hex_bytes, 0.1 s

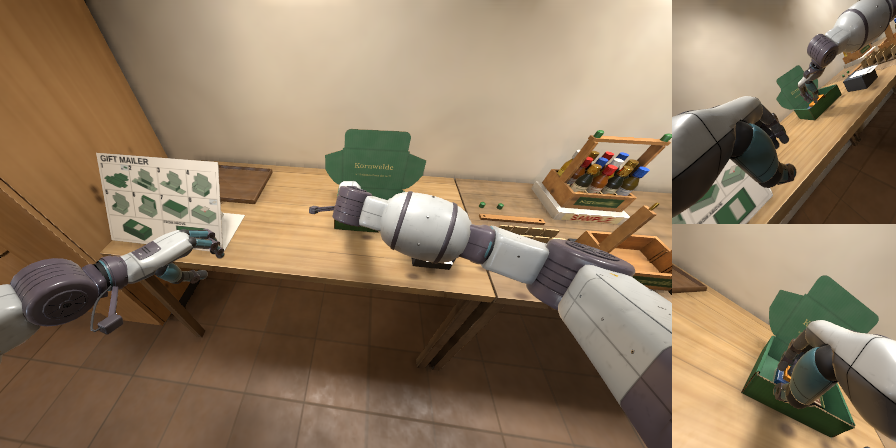R 38 567 632, 3 95 30, 12 -31 94, 24, tips 21 36 153, 30 80 155, 6 80 154. L -314 499 363, 26 88 39, -50 47 -73, 40, tips 21 -28 153, 30 -88 155, 6 -88 155. Base. Head -6 45. Camera 1455, 0 71 71, 100 0 0

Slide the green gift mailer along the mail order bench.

7EA7E6854800800800BD8800800800800800800800800800800800800800800800A9E800800800800800800800800800800800800800800
